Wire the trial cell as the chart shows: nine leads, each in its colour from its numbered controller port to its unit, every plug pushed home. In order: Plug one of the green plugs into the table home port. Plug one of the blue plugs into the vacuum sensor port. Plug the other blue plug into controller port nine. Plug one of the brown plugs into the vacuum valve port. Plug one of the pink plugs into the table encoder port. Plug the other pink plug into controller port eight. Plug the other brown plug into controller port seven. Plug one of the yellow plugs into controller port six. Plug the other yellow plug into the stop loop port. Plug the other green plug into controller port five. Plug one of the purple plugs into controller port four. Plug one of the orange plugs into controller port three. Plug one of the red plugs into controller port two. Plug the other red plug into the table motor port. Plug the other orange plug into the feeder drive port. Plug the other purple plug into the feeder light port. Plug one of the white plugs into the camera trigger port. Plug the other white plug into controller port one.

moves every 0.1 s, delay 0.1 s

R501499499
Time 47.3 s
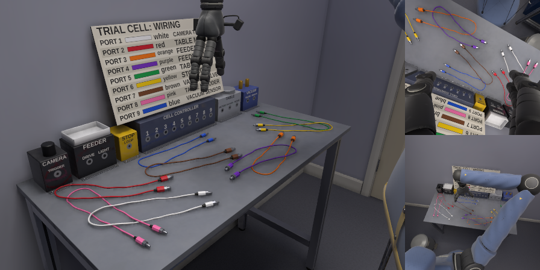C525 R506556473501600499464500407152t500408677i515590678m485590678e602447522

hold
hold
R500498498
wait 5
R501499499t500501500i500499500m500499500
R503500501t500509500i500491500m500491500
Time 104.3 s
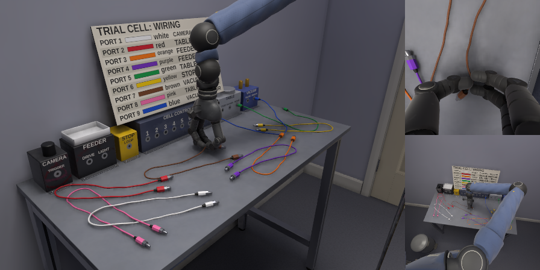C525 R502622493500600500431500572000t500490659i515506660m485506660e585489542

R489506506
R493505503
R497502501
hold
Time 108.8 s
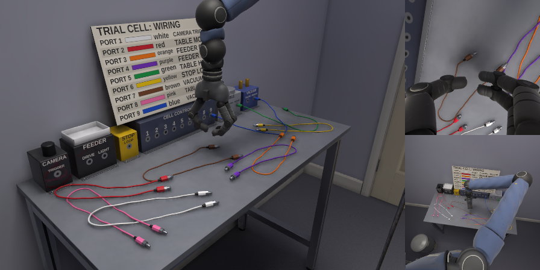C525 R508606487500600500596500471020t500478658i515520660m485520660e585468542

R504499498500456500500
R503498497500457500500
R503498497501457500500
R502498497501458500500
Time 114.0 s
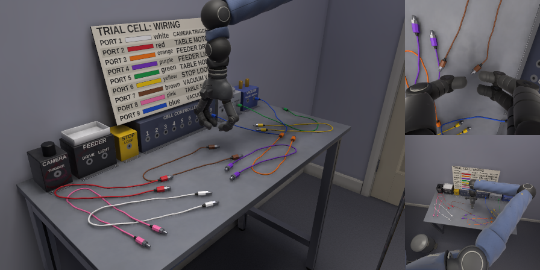C525 R512607496501600500424500565020t500478658i515520660m485520660e599485546

R501499498500504501500
R501498499500503500500
R500498499500503500500
R500499499500504500500
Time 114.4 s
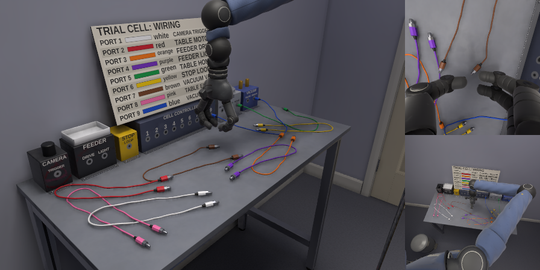C525 R512607496500600500427500569020t500478658i515520660m485520660e600485546

R501499499500504500500
R501499499500503500500
R501499499500503500500
R500499499500504500500
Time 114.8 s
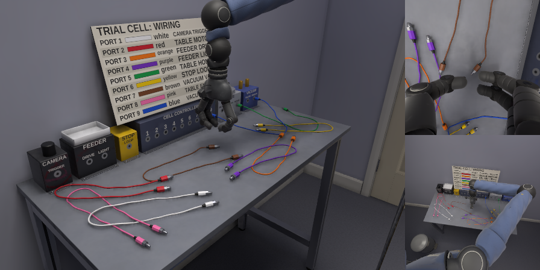C525 R512607496500600500431500573020t500478658i515520660m485520660e600485546

R500499499500504500500
R501499499501503500500
R501499499501503500500
R500499499500503500500
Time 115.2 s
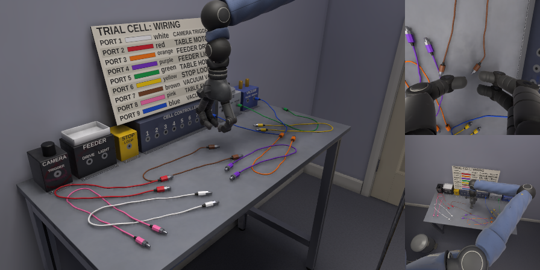C525 R512607496500600501435500576020t500478658i515520660m485520660e600486546

R499499497500503500500e504513500
R498499495500503500500e507529499
R500500497500503500500e511538498
R502500500500504500500e515538498
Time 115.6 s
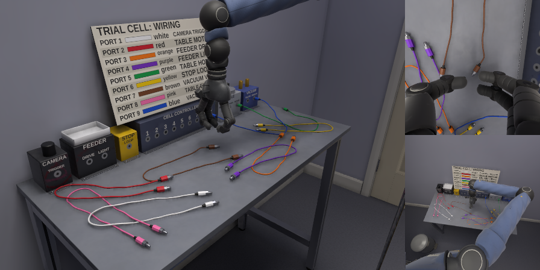C525 R511607496500600500439500579020t500478658i515520660m485520660e602496546

R504499503500504500500e514533497
R503499503500503500500e510520498
hold
hold
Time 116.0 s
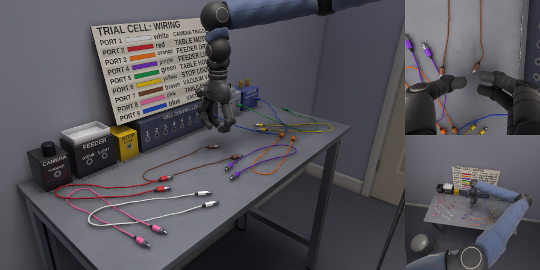C525 R512608497500600500443500582020t500478658i515520660m485520660e606505545

hold
hold
R495508499501497500500e495498501
R490518500501495500500e488496500
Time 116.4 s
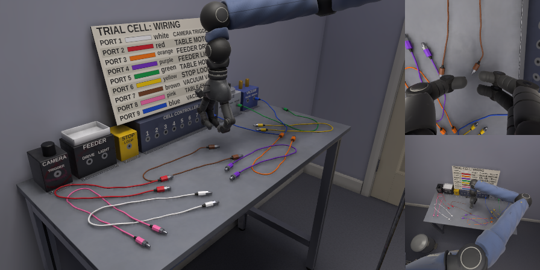C525 R511609497500600500441500581020t500478658i515520660m485520660e604504545

R489521500501496500500e487496499
R491520500500497501500e489495498
R494520500500497501500e493501498
R498519499e497507498
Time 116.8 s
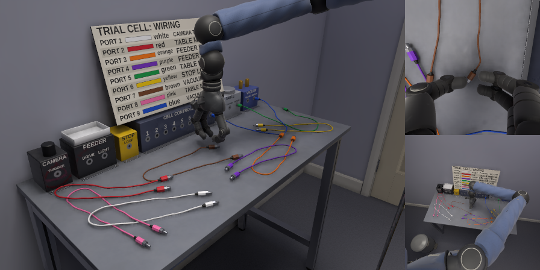C525 R507619498500600500437500577020t500478658i515520660m485520660e599503544

R500516499
R500512499
R500507499
R500503499
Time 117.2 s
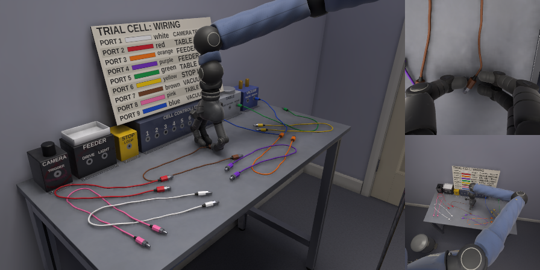C525 R507625498500600500436500577020t500478658i515520660m485520660e598506543

R500501499
R501500498
hold
hold
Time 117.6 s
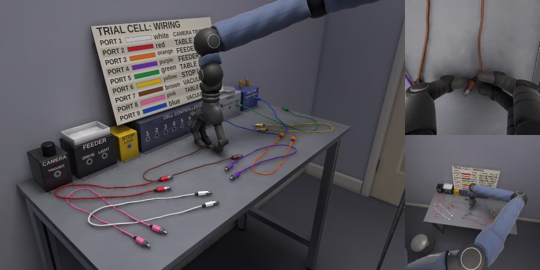C525 R507626498499600500436499577020t500478658i515520660m485520660e598506543

hold
R500499499500503500500t500506500i500495500m500495500
R499499499500505500500
R499499499500504500500i500495500m500495500
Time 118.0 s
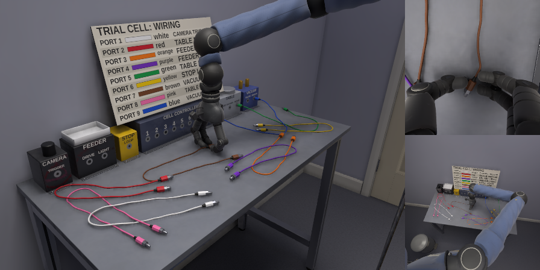C525 R506626498500600500440500580012t500482658i515517660m485517660e598506543

Rt500503500i500495500m500495500
Rt500498500i500495500m500501500
Ri500495500m500501500
Rt500498500i500495500
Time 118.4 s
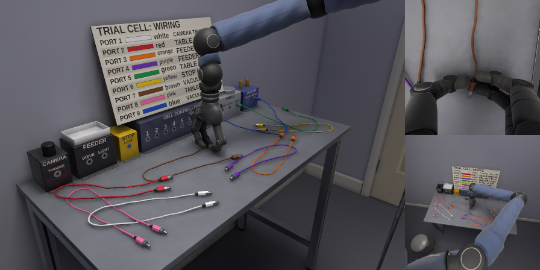C525 R506626498500600500441500581010t500482658i515513660m485516660e598506543

Ri500495500
Ri500495500
R501499498i500495500
R501498498t500504499i500498499m500498499
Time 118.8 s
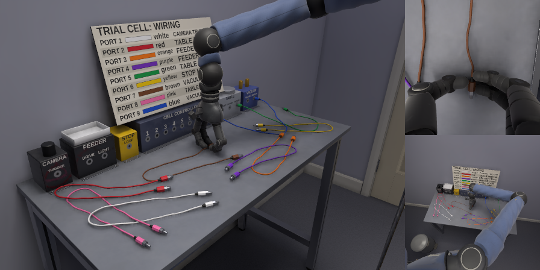C525 R506626498499600500441500581010t500481659i515509661m485517660e598506543

R501496499t500510495i500493495m500492496
R501494500t500516491i500489492m500487493
R502491501500499499500t500517490i500486492m500485493
R505486505500495499500m500486493
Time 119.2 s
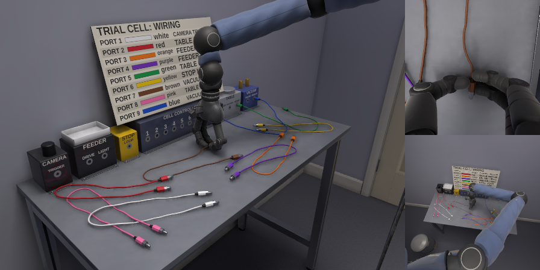C525 R507624498500600500440500580005t500484657i515508660m485515660e598505543

R508480512500491499500t500512494i500489494m500489495
R515476523499486498500t500511495i500490495m500490495
R521475533498481498500t500512494i500489494m500489495
R526479541497476497500e530481508
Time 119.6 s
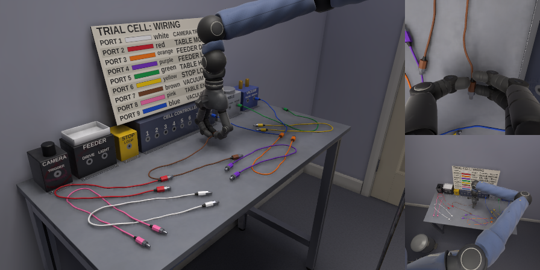C525 R513615508502600499425502566005t500484657i515509661m485515660e608499546

R529485546498472496500t500514492i500487492m500487493e527484506
R531491549498470495500t500515491i500486491m500486492e527487505
R532495549499470495500t500516491i500485491m500485492e522491503
R533497548499470495500e521494502
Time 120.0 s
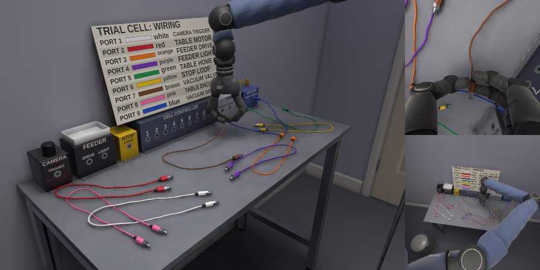C525 R526611530509600498404509527005t500485657i515509660m485515660e620493549

R534498547500470495500e520493502
R534498548501469495500e518494502
R533497548501469495500e518494501
R533497547502469495500
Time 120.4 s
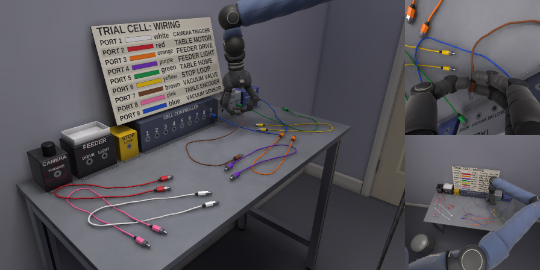C525 R541611552515599503403515480004t500485657i515508660m485515660e629490550

R534498547503470495500
R536499544503471496500
R537500541503474496500
R534502538503478497500
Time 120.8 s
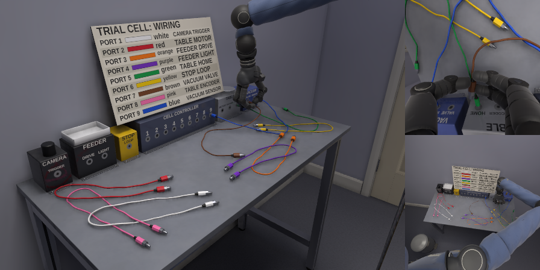C525 R556611573518598513422522442004t500485657i515508660m485515660e641488549

R525504533502483498500
R514505528502489499500
R503506523502494500500
R497504516e490501501
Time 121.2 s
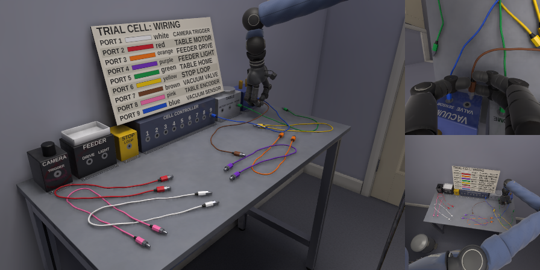C525 R563614586516597518434524429004t500485657i515508660m485515660e646488549

R493501511
R494498506
R497498502t500513493i500488493m500487493
R498498500t500511495i500489494m500489495
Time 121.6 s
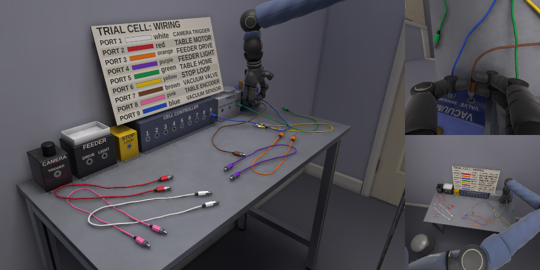C525 R561615590516597518434524429004t500485657i515508661m485515660e643487549

R498498500
Rt500511494
hold
hold
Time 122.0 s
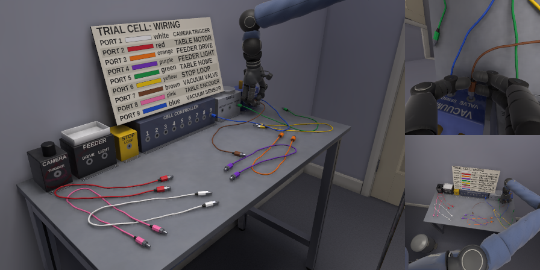C525 R560615590516597518434524429005t500485658i515509661m485515661e642488549

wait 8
R501499499
R500501501499500499500
R500502501499499499500
R499502501499499499500
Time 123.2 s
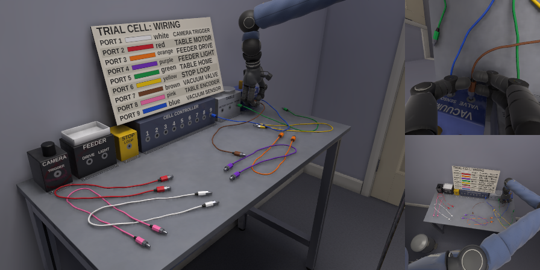C525 R560616591517597517435524428005t500485658i515509661m485515661e641488549

R499500501
R499499501
R498498501
R497497502
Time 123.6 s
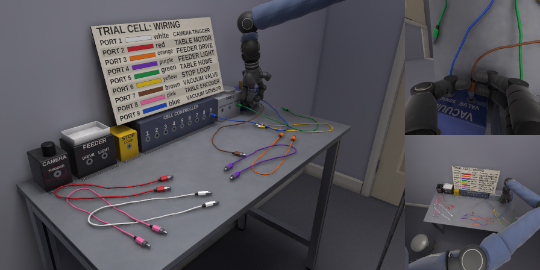C525 R559617592517597517435524428005t500485658i515509661m485515661e639489549

R496497502
R496496502t500512494i500488493m500488494
R494495504t500514492i500486491m500486492
R493496505t500515491i500485491m500484491
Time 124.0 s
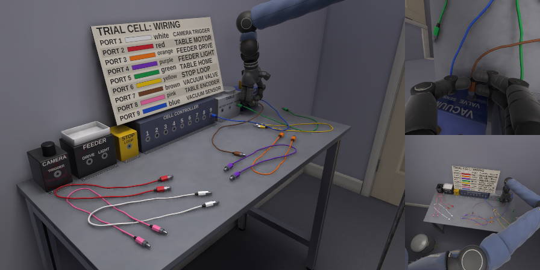C525 R558617593518597517435524428005t500485658i515509661m485516661e638489550

R492497506t500516490i500484490
R494498505t500517489m500485492
R493497505
R493497505
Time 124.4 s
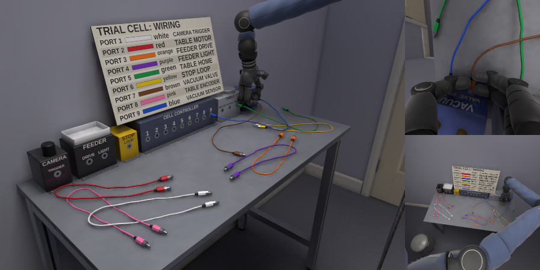C525 R556616594517597517436524427004t500485658i515508660m485514660e636489550

R501498499500500500500
R501498499500501500500
hold
hold
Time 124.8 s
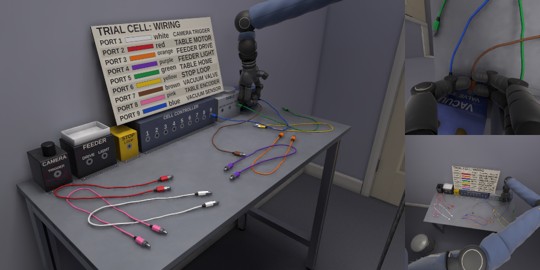C525 R556616594517597518436524427003t500485659i515508660m485513660e637489550

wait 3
R500497499
hold
hold
R501497499t500515490i500487492m500487493
Rt500507495i500497496m500495496
R501497498t500497499i500509499m500504499
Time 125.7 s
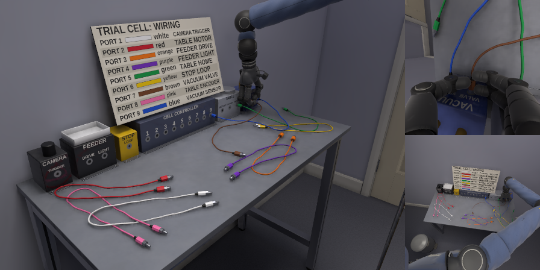C525 R556616594517597518436524427003t500485659i515508660m485514660e637489550

Rt500493500i500512500m500507500
R502497498t500492501i500513501m500507501
R502497498i500507501m500506501
R501493496500501500500t500498500
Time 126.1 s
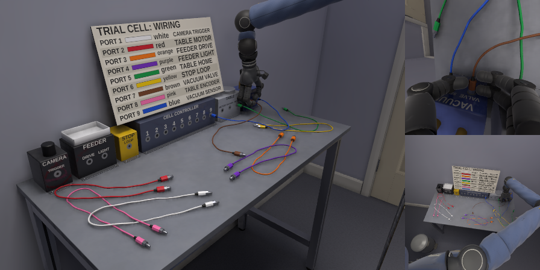C525 R557616594517597517436524428019t500478659i515520660m485520660e637489550

R502489494m500501500
R505489491t500501500i500499500m500499500
R507491487500499500500
R510490479500496500500
